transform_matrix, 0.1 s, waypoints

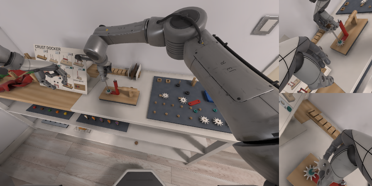R 637 219 147, -12 8 -99, 99 2 -12, 18, tips 15 22 123, 19 64 126, 7 49 68, -11 46 60. L 511 407 203, 0 0 -100, -78 62 0, 30, tips 15 -28 135, 26 -74 136, 7 -74 135, -11 -44 71. Base. Head 0 46. Camera 136 4 531, 70 0 -72, 0 -100 0
right matrix: -0.009 0.993 -0.116 0.637 0.997 0.018 0.077 0.219 0.078 -0.115 -0.990 0.147; gripper: 0.018; thumb: 0.015 0.022 0.123; index: 0.019 0.064 0.126; middle: 0.007 0.049 0.068; ring: -0.011 0.046 0.060
left matrix: -0.624 -0.782 0.001 0.511 -0.782 0.624 -0.003 0.407 0.002 -0.003 -1.000 0.203; gripper: 0.030; thumb: 0.015 -0.028 0.135; index: 0.026 -0.074 0.136; middle: 0.007 -0.074 0.135; ring: -0.011 -0.044 0.071
base: 0.000 0.000 0.000
head: 0.002 0.797

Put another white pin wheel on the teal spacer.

right matrix: -0.009 0.994 -0.110 0.637 0.997 0.017 0.075 0.219 0.077 -0.109 -0.991 0.145; gripper: 0.002; thumb: 0.017 0.037 0.120; index: 0.021 0.049 0.119; ring: -0.011 0.045 0.062
left matrix: -0.630 -0.777 0.000 0.511 -0.777 0.630 -0.010 0.407 0.008 -0.007 -1.000 0.204
base: 0.001 0.000 0.000
head: 0.003 0.797
